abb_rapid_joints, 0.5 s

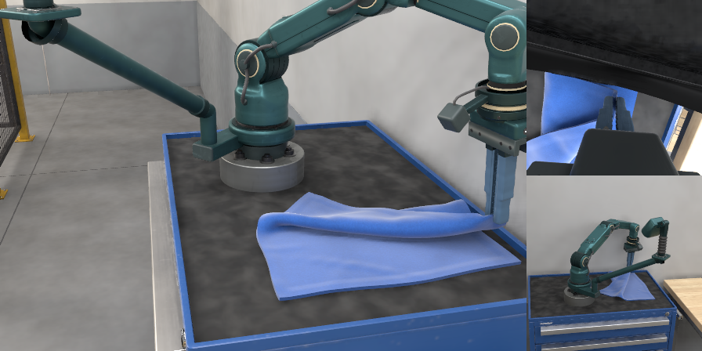R joints 4 53 51 6 72 -60, 400 -47 59, 7 10 -99, 80 -59 0, 4. Camera 505 -760 391, -51 77 -39, 83 55 0
MoveAbsJ [4.3,53.5,51.5,6.1,71.6,-59.7], vmax, fine, tool0;
g_MoveTo 4.1;

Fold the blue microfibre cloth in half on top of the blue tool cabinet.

MoveAbsJ [4.7,64.3,39.3,6.1,73.2,-59.9], vmax, fine, tool0;
g_MoveTo 20.1;
